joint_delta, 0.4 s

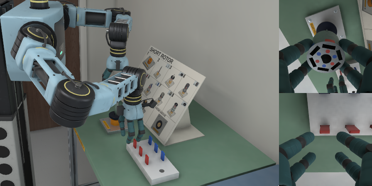R joints 64 62 -81 124 -108 85 -48, 379 -209 78, 0 0 -100, 34 -94 0, 31, tips 19 -24 131, 19 24 131, -19 24 131, -19 -24 131. L joints 85 17 -86 115 -92 94 98, 328 -18 177, -2 0 -100, 100 2 -2, 36, tips 19 26 130, 19 -26 130, -19 -26 131, -19 26 131. Torso joints 730. Base. Camera 307 -1137 677, 9 90 -42, 100 -8 5

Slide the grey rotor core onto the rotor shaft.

R500500500501500500500501t500500500i500500501m500500500r500500501 L482501476500468480503485t499480494i502533484m502533485r502467485
